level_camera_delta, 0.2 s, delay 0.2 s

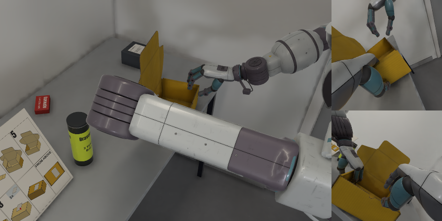R 161 864 1157, -51 84 16, -81 -54 23, 31, tips 21 32 153, 30 83 155, 5 84 154. L 22 975 1019, -3 99 15, -27 14 -95, 5, tips 22 -52 148, 29 -76 152, 6 -79 151. Base. Camera 1810, 3 65 76, 100 -4 0

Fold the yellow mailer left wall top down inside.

R500500500500500500501t500501500i500500500m500499500 L499501495507500499495t502478491i500521494m500511498 B500500500
